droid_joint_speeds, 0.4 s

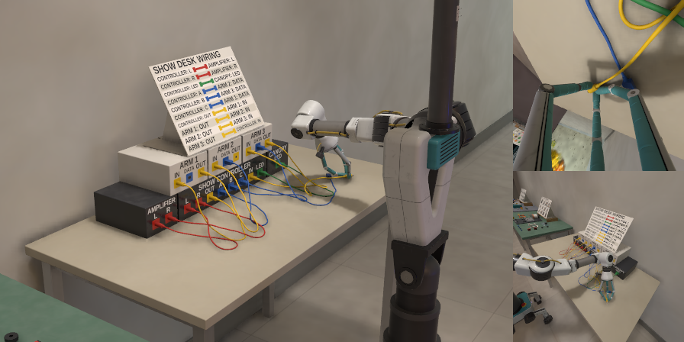R joints 65 44 -63 43 43 -95 15, 579 -697 13, -26 -45 -85, 93 -34 -11, 7, tips 0 -19 197, -3 0 197, -8 0 200. Torso joints 351. Base. Camera -568 1484 940, 54 -76 -35, -81 -58 1

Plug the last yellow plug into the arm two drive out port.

[0.00, 0.01, 0.01, 0.02, 0.00, -0.01, 0.01, 0.86, 0.000, -0.015, 0.008, 0.017, 0.010, 0.014, -0.015, 0.010, 0.013, 0.000, 0.000, 0.000, 0.000]
